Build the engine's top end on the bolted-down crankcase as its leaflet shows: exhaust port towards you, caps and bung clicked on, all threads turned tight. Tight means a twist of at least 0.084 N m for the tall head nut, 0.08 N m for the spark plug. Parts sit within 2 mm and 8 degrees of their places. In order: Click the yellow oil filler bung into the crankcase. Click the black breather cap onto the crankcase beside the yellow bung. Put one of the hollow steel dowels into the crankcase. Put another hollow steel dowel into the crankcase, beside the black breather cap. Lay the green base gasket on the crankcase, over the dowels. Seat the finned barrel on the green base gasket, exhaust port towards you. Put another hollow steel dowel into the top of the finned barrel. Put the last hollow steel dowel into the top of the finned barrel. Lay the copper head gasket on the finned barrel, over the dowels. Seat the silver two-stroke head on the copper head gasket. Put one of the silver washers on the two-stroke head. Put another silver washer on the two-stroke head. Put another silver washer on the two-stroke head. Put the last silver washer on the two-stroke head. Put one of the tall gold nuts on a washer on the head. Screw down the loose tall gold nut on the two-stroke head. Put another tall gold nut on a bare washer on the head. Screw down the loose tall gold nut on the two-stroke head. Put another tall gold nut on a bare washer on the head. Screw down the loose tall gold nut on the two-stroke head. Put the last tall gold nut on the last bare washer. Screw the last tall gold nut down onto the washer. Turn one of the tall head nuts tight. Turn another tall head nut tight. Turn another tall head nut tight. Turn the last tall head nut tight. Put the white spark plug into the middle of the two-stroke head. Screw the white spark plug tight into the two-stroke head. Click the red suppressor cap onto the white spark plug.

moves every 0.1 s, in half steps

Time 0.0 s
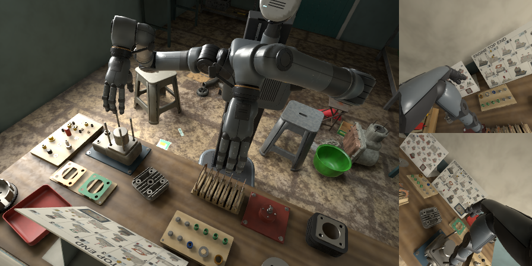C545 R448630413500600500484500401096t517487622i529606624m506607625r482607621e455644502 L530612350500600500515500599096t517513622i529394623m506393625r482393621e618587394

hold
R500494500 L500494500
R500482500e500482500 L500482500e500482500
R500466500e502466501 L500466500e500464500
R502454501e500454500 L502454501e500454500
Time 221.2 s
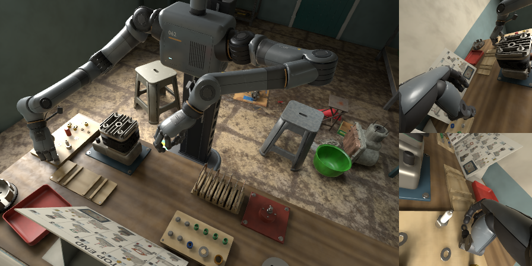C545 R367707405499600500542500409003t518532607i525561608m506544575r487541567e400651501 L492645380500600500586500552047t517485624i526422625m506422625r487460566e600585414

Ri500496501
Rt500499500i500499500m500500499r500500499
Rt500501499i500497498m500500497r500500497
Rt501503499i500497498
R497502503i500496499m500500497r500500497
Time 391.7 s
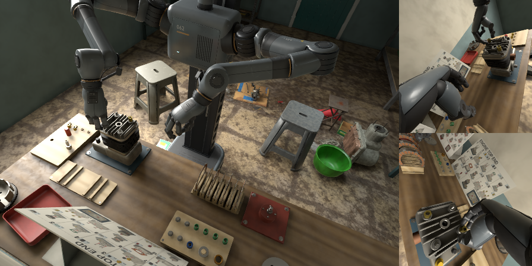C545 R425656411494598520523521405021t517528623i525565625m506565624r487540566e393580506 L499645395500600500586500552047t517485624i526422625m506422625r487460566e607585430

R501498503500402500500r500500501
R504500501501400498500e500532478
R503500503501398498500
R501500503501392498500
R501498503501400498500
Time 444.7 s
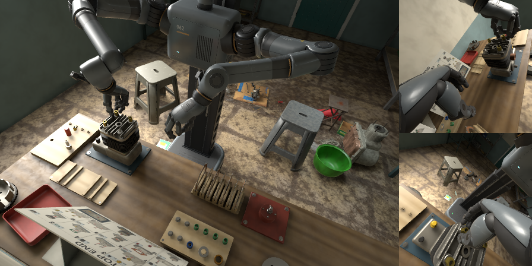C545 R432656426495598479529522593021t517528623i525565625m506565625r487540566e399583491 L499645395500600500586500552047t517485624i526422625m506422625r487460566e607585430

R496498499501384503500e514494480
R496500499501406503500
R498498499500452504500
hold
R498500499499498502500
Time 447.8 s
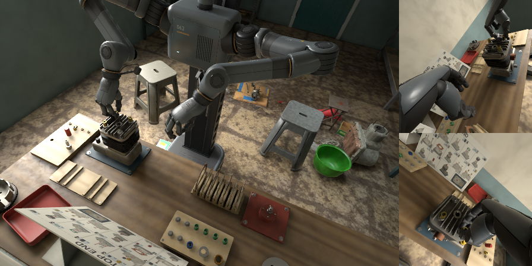C545 R433656425509598519460521411005t517536623i524555624m506559625r487542557e396569512 L499645395500600500586500552047t517485624i526422625m506422625r487460566e607585430

R494500500499616502500e525484443
R495500502500616500500
R495498502500616500500
R496500505500618500500e533496440
R496500505500616500500
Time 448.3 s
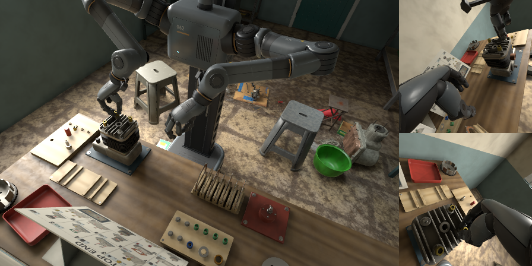C545 R433656425521598497403521507005t517535623i524555624m506558625r487542557e403567496 L499645395500600500586500552047t517485624i526422625m506422625r487460566e607585430

R499498504502594501500e527498459
R501498503500558500500
R501498503500536500500
R501498503501530498500
R506500502501528498500e518482488
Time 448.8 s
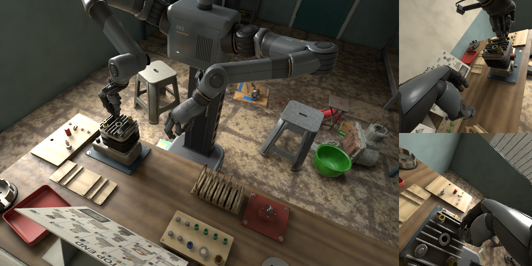C545 R432656425518598489418521553004t517536623i524555624m506558625r487542557e407567489 L498645395500600500586500551047t517485624i526422625m506422625r487460566e607585430

R505500504501526498500e563430482
R503500503500528500500e592410479
R501498503499530502500e592426481
R501498503498520499500e561458488
R499498502498508499500t500517494r500501499
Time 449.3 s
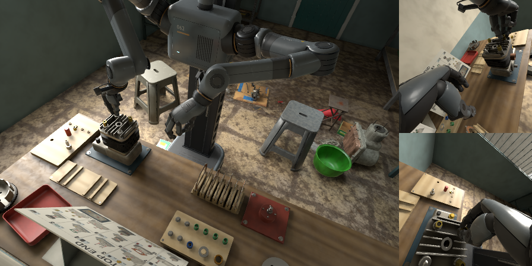C545 R433656425515598485431522569005t517536623i524555624m506559625r487542557e425551484 L499645395500600500586500552047t517485624i526422625m506422625r487460566e607585430

hold
hold
R499500504t501515495i500495498m500490495
R499500504500492500500t500506498i500498499m500496498
R497500503500456500500t500500499i500501500m500501500
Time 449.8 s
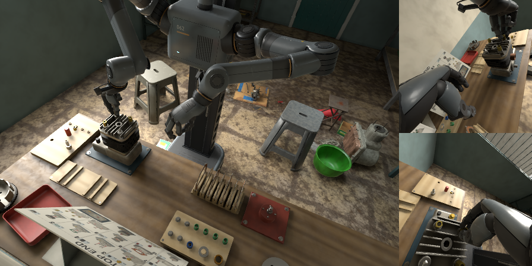C545 R433656425516598486427521565005t516535623i524555624m506558625r486543556e426550485 L499645395500600500586500552047t517485624i526422625m506422625r487460566e607585430

R497500501500418500500t500499500i500501500m500502500
R497500501500398500500t500499500i500502500m500503500e483484532
R502500501501394498500t500499500i500503500m500503500e453502542
R504502501501394498500t499497499i501506500m500505500r500500501e414538554
R503502499501394498500t499495499i501508500m500505500r500499505e409552561
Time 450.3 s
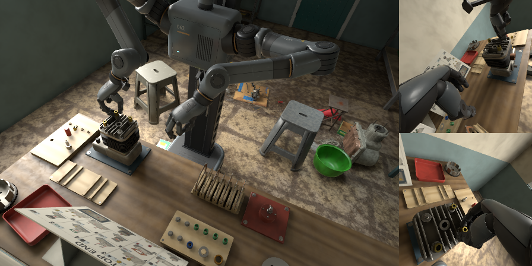C545 R433656425521598503403521488013t517531623i525559624m506562624r486543556e415552494 L499645395500600500586500552047t517485624i526422625m506422625r487460566e607585430

R501500498498394499500t500496500i501508500e424550562
R503498499498394499500t500498501i500504501r500499505
R506498500499394497500r500499505e448542561
R506500502501394498500
R502500501500394500500r500499504
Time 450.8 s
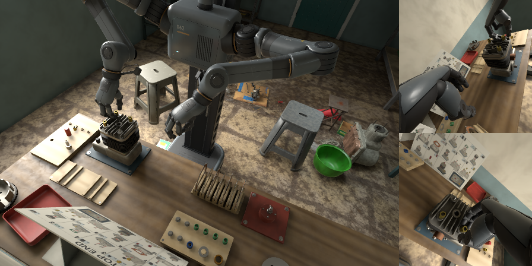C545 R433656426507598520466521408022t516528624i525566625m506566624r487541565e399562510 L499645396500600500586500552047t517485624i526422625m506422625r487460566e607585430

R502500501498396499500
R502500501499404497500e495502517
R501500503501410498500
R502500501500412500500e485530500
R502500501500412500500e473558498
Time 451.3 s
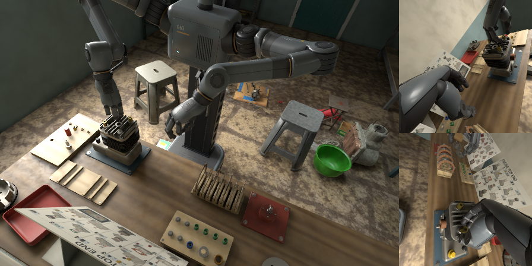C545 R433656426489598517549521415022t516528624i525566625m506566624r487540567e396566514 L499645395500600500586500552047t517485624i526422625m506422625r487460566e607585430

R497500503501410498500
R496500505501404498500
R501498503501410498500
R504498501500446500500
R502500501
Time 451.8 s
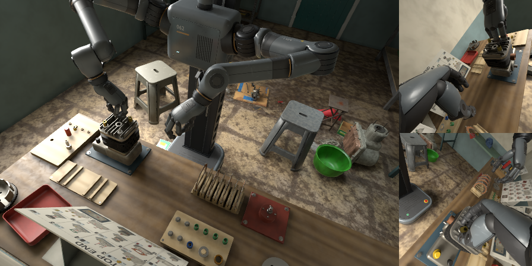C545 R432656426481598506591520464021t516528624i525566625m506566624r487540567e394575509 L499645395500600500586500552047t517485624i526422625m506422625r487460566e607585430

R499500502502498501500
hold
hold
R500502500t500504500i500495500m500496500
Rt500506500i499494500m500495500
